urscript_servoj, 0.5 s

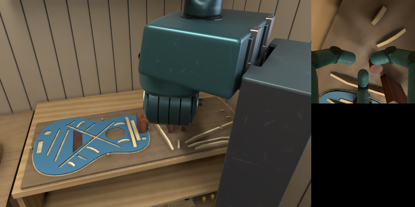R joints 64 48 69 17 -81 156, 365 -513 71, -1 1 -100, -80 60 2, 27, tips 0 -22 136, 19 11 136, -19 11 136. Torso joints 635. Base. Camera -124 366 665, 47 -71 -52, -83 -56 0
servoj([1.1169, 0.8380, 1.1960, 0.2972, -1.4174, 2.7207])
rq_move(209)
set_thumb([0.000, -0.022, 0.136])
set_index([0.019, 0.011, 0.136])
set_middle([-0.019, 0.011, 0.136])
set_torso([0.635])
set_base([0.000, 0.000, 0.0000])

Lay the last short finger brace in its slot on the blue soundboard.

servoj([1.2141, 0.9255, 0.9809, 0.3025, -1.2787, 2.6870])
rq_move(208)
set_middle([-0.019, 0.011, 0.137])
set_base([0.000, 0.000, -0.0004])
